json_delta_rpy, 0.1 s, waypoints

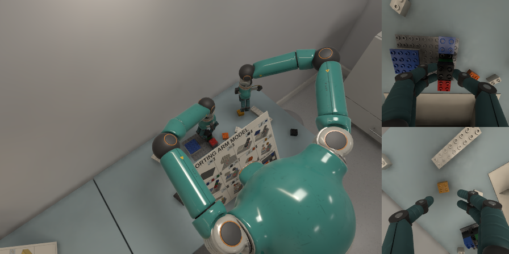R 491 -274 899, 0 0 -100, -87 50 0, 45, tips 0 -32 146, 12 31 147, -12 31 146. L 483 -38 874, 1 0 -100, -5 -100 0, 25, tips 0 21 144, 12 -21 146, -12 -21 146. Base. Camera 4 304 1932, 46 -24 -86, -59 -80 -9

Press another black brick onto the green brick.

{"right": {"position": {"x": 0.5, "y": 0.0, "z": 0.7}, "rotation": {"roll": 0.4, "pitch": -0.1, "yaw": 0.6}, "grip": 0.35, "thumb": {"thumb_x": 0.0, "thumb_y": 0.0, "thumb_z": 0.1}, "index": {"index_x": 0.0, "index_y": 0.4, "index_z": -0.1}, "middle": {"middle_x": 0.0, "middle_y": 0.1, "middle_z": -0.1}}, "left": {"position": {"x": -0.1, "y": 0.0, "z": -1.5}, "rotation": {"roll": -0.1, "pitch": 0.1, "yaw": 0.0}, "grip": 0.10, "thumb": {"thumb_x": 0.0, "thumb_y": 1.1, "thumb_z": 0.1}, "index": {"index_x": 0.0, "index_y": -1.1, "index_z": 0.1}, "middle": {"middle_x": 0.0, "middle_y": -1.1, "middle_z": 0.1}}, "base": {"forward": -0.5, "left": -0.1, "turn_left": 0.0}}
